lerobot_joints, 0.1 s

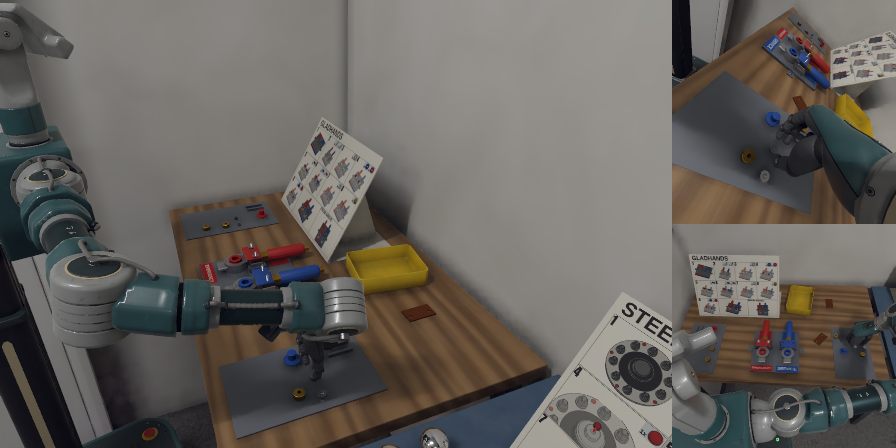R joints 90 92 -101 72 130 -85 -101, 367 -537 921, 0 -1 -100, 25 97 -1, 22, tips 15 28 125, 24 66 126, 6 65 126, -10 40 66, -21 39 59. Torso joints 681. Base. Camera 51 -1087 1530, 49 74 -46, 83 -56 -1
{"j1.pos": 90.3, "j2.pos": 92.1, "j3.pos": -101.3, "j4.pos": 71.8, "j5.pos": 129.8, "j6.pos": -85.1, "j7.pos": -101.4, "grip.pos": 23, "thumb_x.pos": 15.4, "thumb_y.pos": 27.8, "thumb_z.pos": 125.0, "index_x.pos": 24.2, "index_y.pos": 65.5, "index_z.pos": 125.7, "middle_x.pos": 5.9, "middle_y.pos": 65.0, "middle_z.pos": 125.5, "ring_x.pos": -9.9, "ring_y.pos": 40.5, "ring_z.pos": 66.2, "little_x.pos": -21.3, "little_y.pos": 39.2, "little_z.pos": 59.3, "t1.pos": 680.6, "forward.pos": 0.0, "left.pos": 0.0, "turn_left.pos": 0.0}

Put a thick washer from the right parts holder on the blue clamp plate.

{"j1.pos": 88.2, "j2.pos": 91.5, "j3.pos": -102.8, "j4.pos": 71.2, "j5.pos": 131.4, "j6.pos": -82.6, "j7.pos": -103.4, "grip.pos": 24, "thumb_x.pos": 15.4, "thumb_y.pos": 27.7, "thumb_z.pos": 125.0, "index_x.pos": 24.2, "index_y.pos": 66.0, "index_z.pos": 125.7, "middle_x.pos": 5.9, "middle_y.pos": 65.0, "middle_z.pos": 125.5, "ring_x.pos": -10.0, "ring_y.pos": 40.5, "ring_z.pos": 66.4, "little_x.pos": -21.0, "little_y.pos": 39.2, "little_z.pos": 59.2, "t1.pos": 680.6, "forward.pos": 0.0, "left.pos": 0.1, "turn_left.pos": 0.0}
